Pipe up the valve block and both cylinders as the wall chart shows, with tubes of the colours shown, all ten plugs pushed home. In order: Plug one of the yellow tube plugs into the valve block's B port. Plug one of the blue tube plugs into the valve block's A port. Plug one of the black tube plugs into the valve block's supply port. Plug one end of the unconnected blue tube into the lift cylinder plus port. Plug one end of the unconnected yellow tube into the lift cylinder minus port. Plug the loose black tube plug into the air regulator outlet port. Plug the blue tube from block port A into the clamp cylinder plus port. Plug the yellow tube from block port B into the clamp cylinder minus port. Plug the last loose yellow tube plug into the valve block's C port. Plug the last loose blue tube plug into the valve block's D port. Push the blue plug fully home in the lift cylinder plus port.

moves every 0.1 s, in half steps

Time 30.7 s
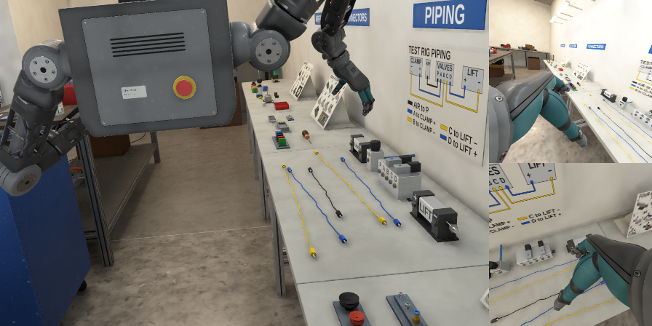C518 R576564586495582556576540449096t515488623i521606624m504606625r487607622e564454507 L435566610572568516496528404096t515512623i521394624m504394625r487393622e340580522

hold
B500500498
B500500494
B501500489
B501500483
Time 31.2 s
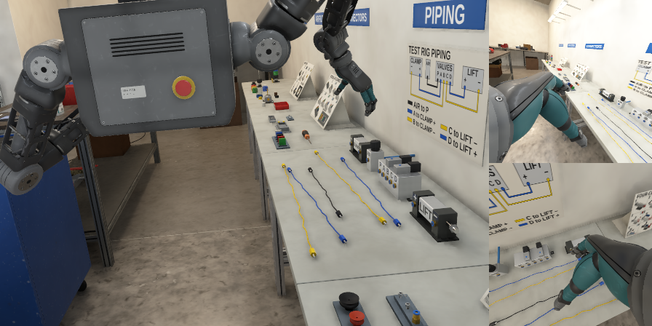C518 R578564583496582556575540447096t515488623i521606624m504606625r487607622e564454505 L438566611572568515494528404096t515512623i521394624m504394625r487393622e341580524

B502500476
B502500470
B503500465
B503500460
B504501454
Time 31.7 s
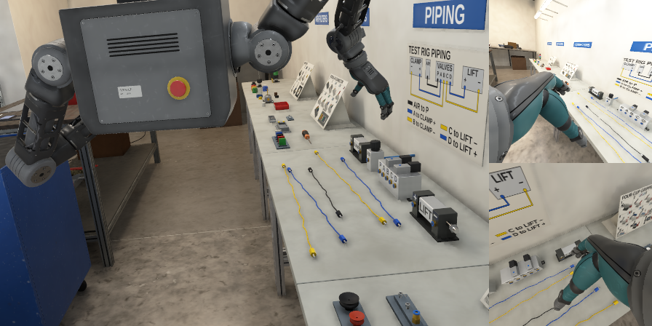C518 R587564568503582557568540438096t515488623i521606624m504606625r487607622e564454493 L452566612573568506482528406096t515512623i521394624m504394625r487393622e344580538

B504501449
B505500445
B505501440
B505502436
B506502432
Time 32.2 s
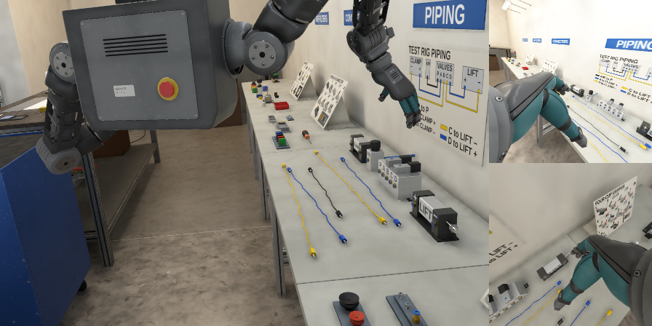C518 R598565538516582555553540425096t515488623i521606624m504606625r487607622e559454471 L476566612573568489461528412096t515512623i521394624m504394625r487393622e354580562

B507502429
B507503425
B507504422
B508504420
B508505418
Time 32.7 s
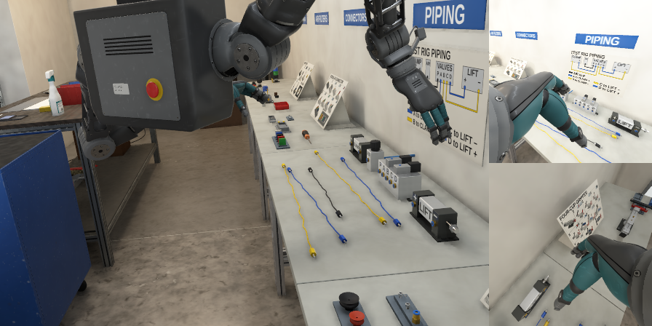C518 R601564498531582548529540413096t515488623i521606624m504606625r487607622e545454446 L505566604567568469438528427096t515512623i521394624m504394625r487393622e373580590

B507506416
B507506415
B508506414
B507507413
B506508413
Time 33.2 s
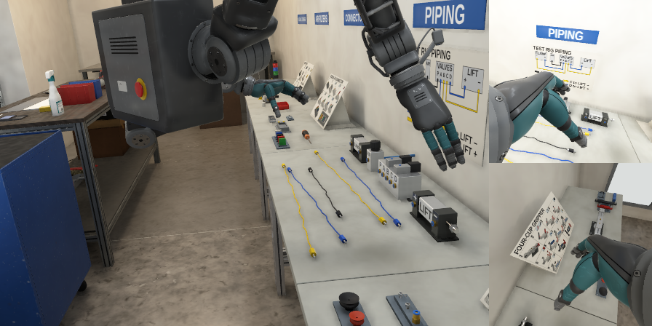C518 R589564455544582536500540408096t515488623i521606624m504606625r487607622e520454423 L532565586553568449418528450096t515512623i521394624m504394625r487393622e402580614

B506508413
B505509414
B504509415
B504508417
B504508419
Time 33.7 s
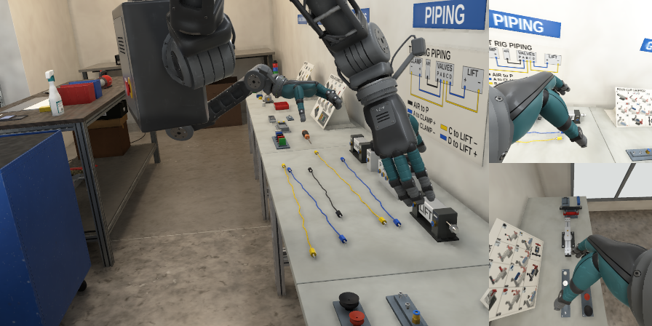C518 R563564419553582520471540413096t515488623i521606624m504606625r487607622e487454410 L550566561535568435406528478096t515512623i521394624m504394625r487393622e436580629

B502508422
B501508424
B502507427
B501507430
B500506434
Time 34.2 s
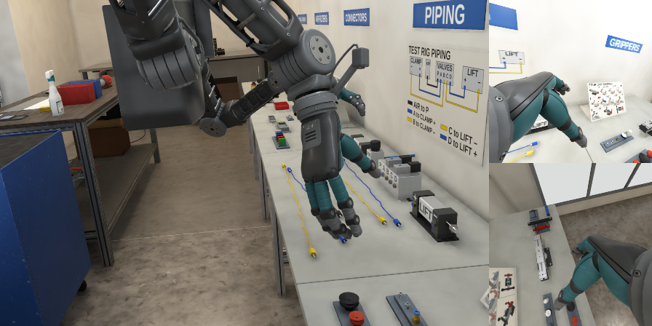C518 R531564395557582505449540424096t515488623i521606624m504606625r487607622e455454408 L557565535516568428404528505096t515512623i521394624m504394625r487393622e467580632

B500506438
B500505443
B500504448
B500504452
B499504457
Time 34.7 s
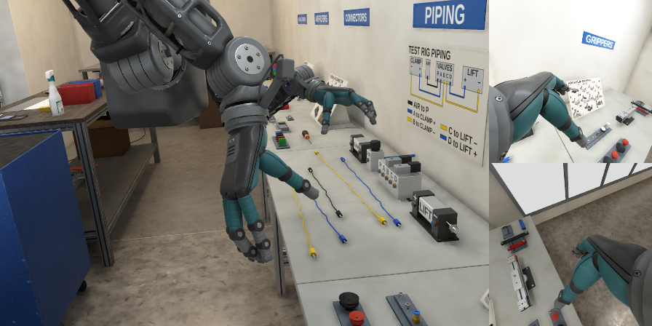C518 R506564384556582494435540435096t515488623i521606624m504606625r487607622e431454411 L557566517502568426407528522096t515512623i521394624m504394625r487393622e489580628

B499503463
B500502468
B500502474
B499501480
B499501486
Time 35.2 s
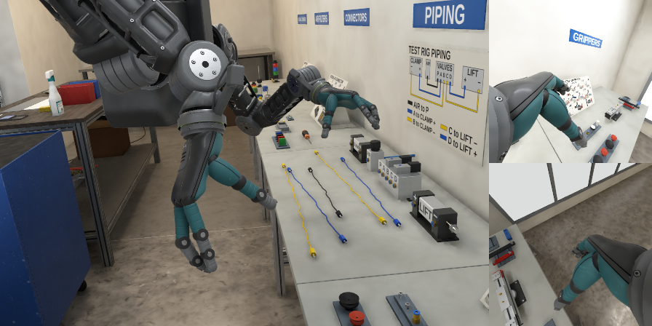C518 R489564380555582488428540443096t515488623i521606624m504606625r487607622e418454415 L555566506494568427410528533096t515512623i521394624m504394625r487393622e500580624

B500501491
hold
hold
hold
hold
